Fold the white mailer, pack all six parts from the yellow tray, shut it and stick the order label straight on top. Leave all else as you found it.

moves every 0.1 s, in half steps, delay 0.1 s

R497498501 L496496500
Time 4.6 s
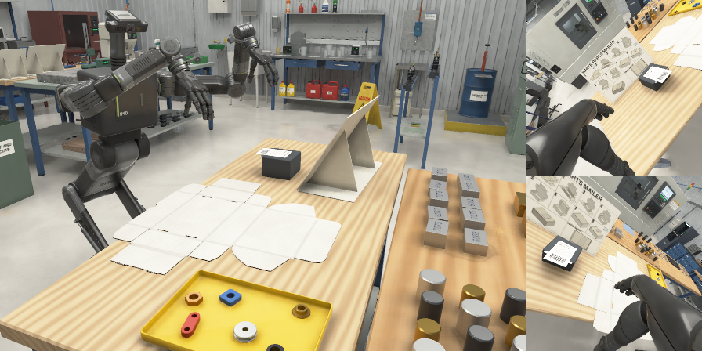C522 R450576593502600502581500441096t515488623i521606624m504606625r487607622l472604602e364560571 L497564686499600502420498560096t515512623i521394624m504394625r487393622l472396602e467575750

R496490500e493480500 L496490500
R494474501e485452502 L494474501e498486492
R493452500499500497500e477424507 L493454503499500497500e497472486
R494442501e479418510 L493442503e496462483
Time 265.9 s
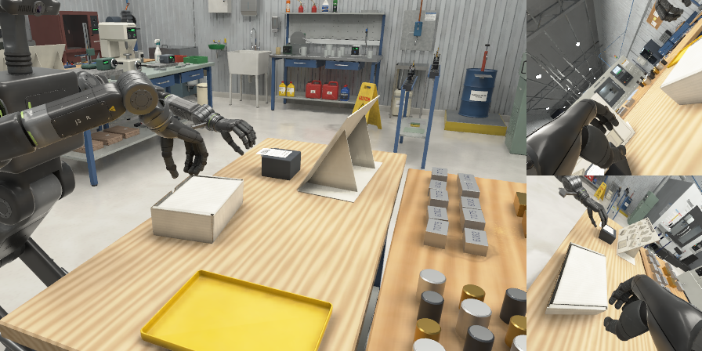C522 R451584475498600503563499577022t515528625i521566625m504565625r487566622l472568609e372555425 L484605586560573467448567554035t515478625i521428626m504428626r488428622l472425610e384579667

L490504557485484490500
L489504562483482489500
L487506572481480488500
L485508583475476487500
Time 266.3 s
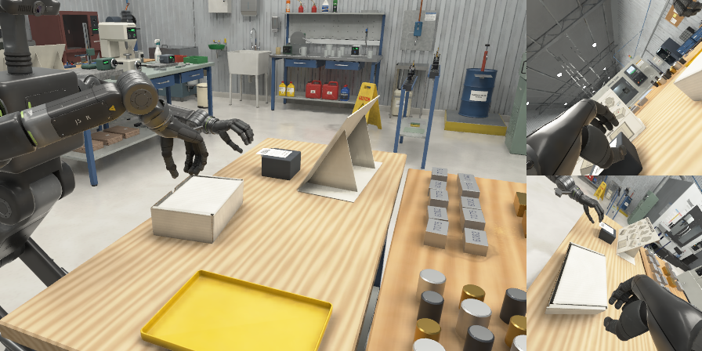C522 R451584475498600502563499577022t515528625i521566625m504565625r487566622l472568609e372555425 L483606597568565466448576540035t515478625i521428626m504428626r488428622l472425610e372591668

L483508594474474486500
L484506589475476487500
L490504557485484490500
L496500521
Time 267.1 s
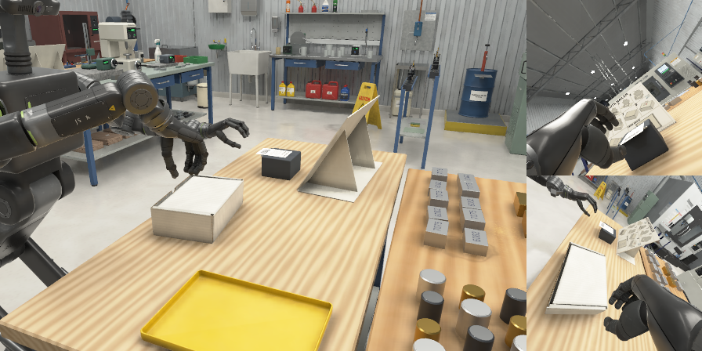C522 R451584475498600502563500577022t515528625i521566625m504565625r487566622l472568609e372555425 L481607616580552469451586517035t515478625i521428626m504428626r488428622l472425610e359602664

hold
R498500496 L498496496
hold
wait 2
L515512491
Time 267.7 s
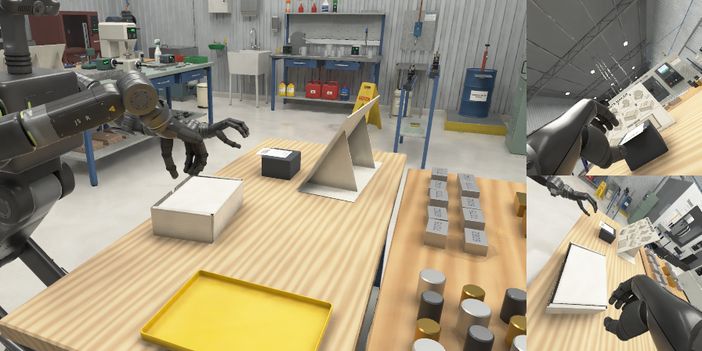C522 R451584475498600502563500577022t515528625i521566625m504565625r487566622l472568609e372555425 L481607615580552469451586517035t515478625i521428626m504428626r488428622l472425610e359603664

L531528484
R498498499 L544534478
L546530479
L548518476
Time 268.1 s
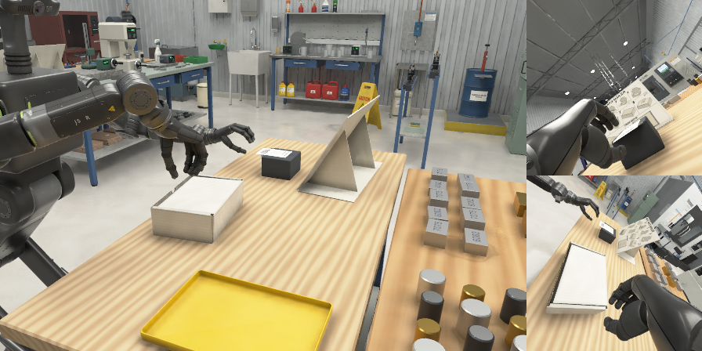C522 R451584475498600502563500577022t515528625i521566625m504565625r487566622l472568609e372555425 L488613612580552469451586517035t515478625i521428626m504428626r488428622l472425610e366606660

L548508476
L547500478
L542498482
L526496488
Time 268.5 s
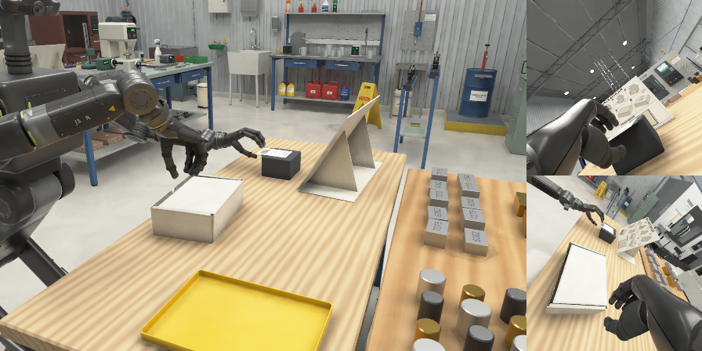C522 R451584475498600502563500577022t515528625i521566625m504565625r487566622l472568609e372555425 L498615608580552469451586517035t515478625i521428626m504428626r488428622l472425610e376607656

hold
hold
Lt500495500i500504500m500504500r500503500l500502500
Lt500493500i500506500m500506500r500506500l500504500
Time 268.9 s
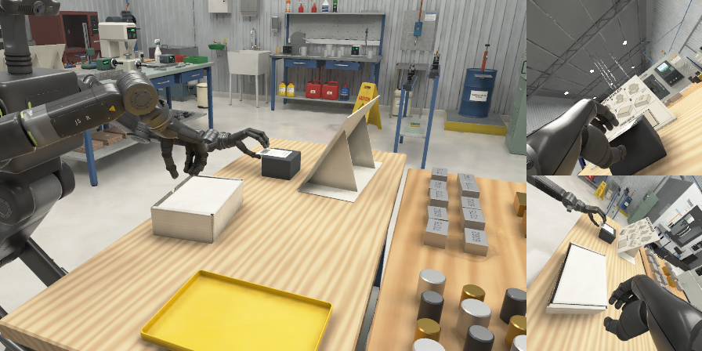C522 R451584475498600502563500577022t515528625i521566625m504565625r487566622l472568609e371555425 L499614608580552469451586517034t515477625i521429626m504429626r488429622l472426610e377607655

Li500506500m500506500
Lt500494500i500506500m500506500r500506500l500504500
Lt500495500i500506500m500506500r500506500l500505500
Lt500495500i500506500m500506500r500506500l500506500
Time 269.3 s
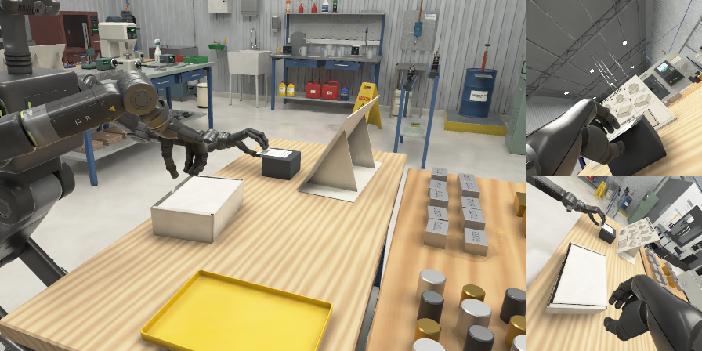C522 R451584475498600502563500577022t515528625i521566625m504565625r487566622l472568609e372555425 L500614608580552469451586517017t515469625i521437626m504437626r488437622l472431610e377607655

Lt500495500i500506500m500506500r500506500l500506500
Lt500495500i500506500m500506500r500506500l500506500
Lt500495500i500506500m500506500r500506500l501506500
Lt500495499i500507499m500506499r500506499l501506500
